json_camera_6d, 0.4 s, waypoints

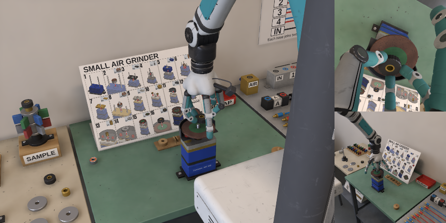R 100 14 1048, 5 85 52, -99 -5 17, 30, tips 0 -21 146, 89 -29 145, 14 19 146, -15 20 146, -88 -29 146. Base. Camera 775, -5 -85 -53
{"arm": {"position": [0.100, 0.014, 1.048], "rotation": [-0.165, 0.524, -0.835, -0.985, -0.046, 0.166], "gripper": 0.030, "thumb": [0.000, -0.021, 0.146], "index": [0.089, -0.029, 0.145], "middle": [0.014, 0.019, 0.146], "ring": [-0.015, 0.020, 0.146], "little": [-0.088, -0.029, 0.146]}, "base": [0.000, 0.000, 0.000]}

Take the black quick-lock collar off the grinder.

{"arm": {"position": [0.179, 0.034, 1.041], "rotation": [-0.166, 0.524, -0.835, -0.985, -0.047, 0.167], "gripper": 0.016, "thumb": [0.000, 0.001, 0.132], "index": [0.090, -0.029, 0.145], "middle": [0.002, 0.003, 0.135], "ring": [-0.002, 0.000, 0.133], "little": [-0.089, -0.029, 0.145]}, "base": [0.000, 0.000, 0.000]}
